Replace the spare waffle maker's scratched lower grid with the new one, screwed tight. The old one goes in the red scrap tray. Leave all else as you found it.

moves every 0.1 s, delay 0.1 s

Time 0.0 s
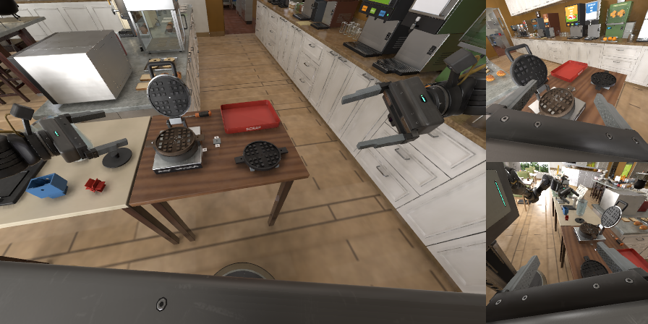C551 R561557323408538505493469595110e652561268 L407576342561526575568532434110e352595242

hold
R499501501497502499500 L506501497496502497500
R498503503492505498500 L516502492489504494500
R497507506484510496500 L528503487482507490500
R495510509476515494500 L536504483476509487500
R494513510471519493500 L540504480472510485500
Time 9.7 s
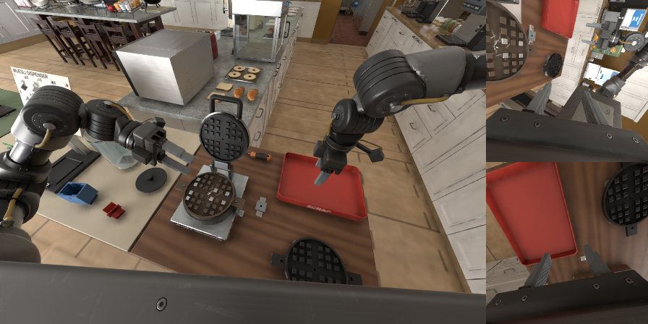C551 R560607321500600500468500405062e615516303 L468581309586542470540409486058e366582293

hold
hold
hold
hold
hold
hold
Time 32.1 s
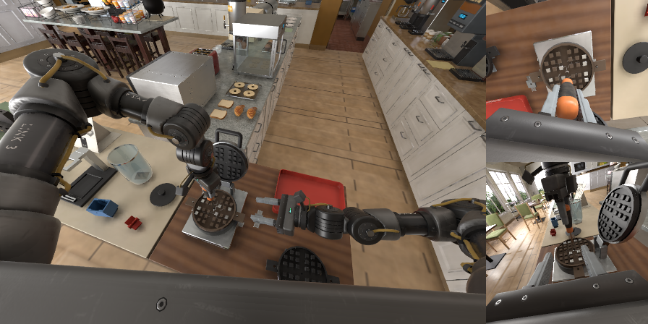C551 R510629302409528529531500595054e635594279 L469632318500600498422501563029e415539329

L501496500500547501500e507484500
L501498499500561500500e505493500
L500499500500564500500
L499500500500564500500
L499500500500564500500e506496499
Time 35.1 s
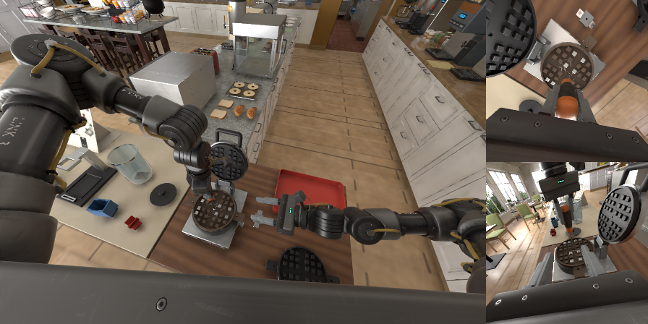C551 R510628302409528529531500595054e635594279 L469632318502600501521501402029e416533328

L500501500500435500500e504501501
L500501500500435500500
L500501500500435500500e505496501
L500501500500435500500
L500501500500435500500e506497500
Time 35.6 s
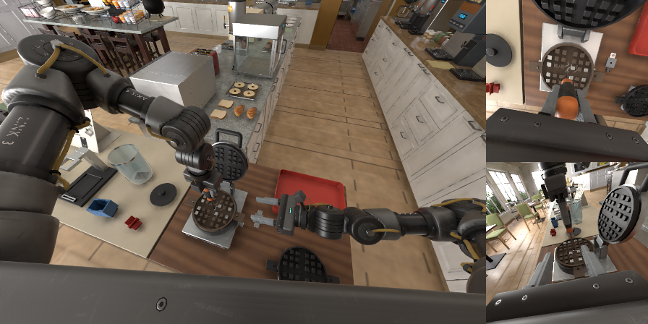C551 R510629302409528529531500595054e635594279 L469632318500600502596501473029e418533329

L500501500500435500500
L500501500500435500500
L500501500500436500500
L500501500500436500500e499503501
L499501500500436500500
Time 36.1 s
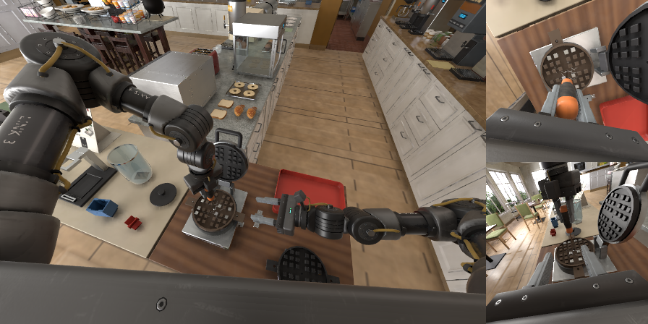C551 R510628302409528529531500595054e635594279 L470632318498600501568501573029e419533329

L499501500500436500500
L499501500500436500500e494504500
L499501501500435500500
L499501500500436500500
L499501500500440500500e494504500
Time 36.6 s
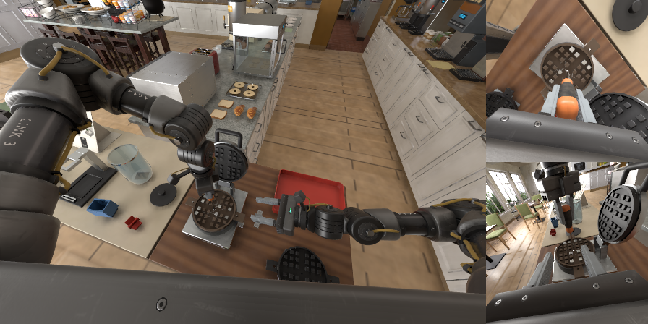C551 R510629302409528529531500595054e635594279 L469632318498600498466501594029e417535329

L499501500500460500500
L499501500500482500500
L500501500
hold
hold
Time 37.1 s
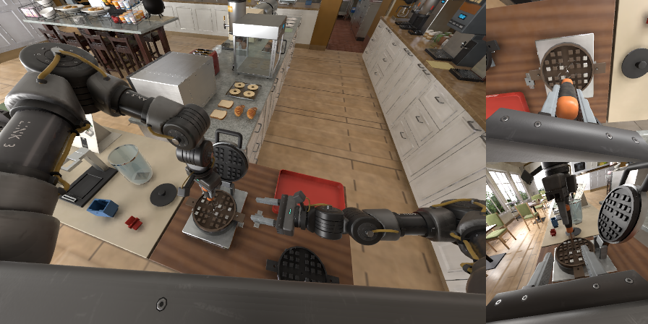C551 R510629302409528529531500595054e635594279 L469632318500600498420501560029e416537329

L500496500
L500492500500505500500
L500492501500525500500
L500496500500547500500
L500499499500561500500e505495500
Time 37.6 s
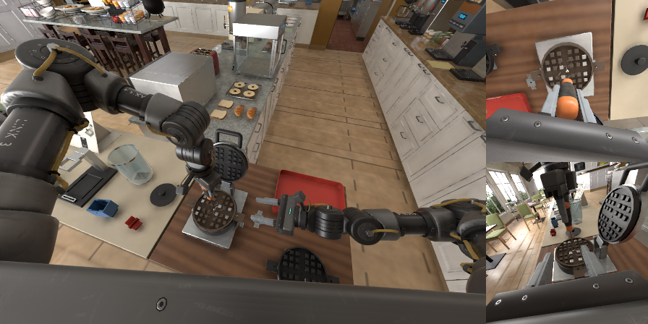C551 R510629302409528529531500595054e635594278 L469631318500600498423501564029e416535328

L500500499500564500500
L500500500500565501500
L501500500500564500500e505496500
L500499500500564500500
L500499499500564500500
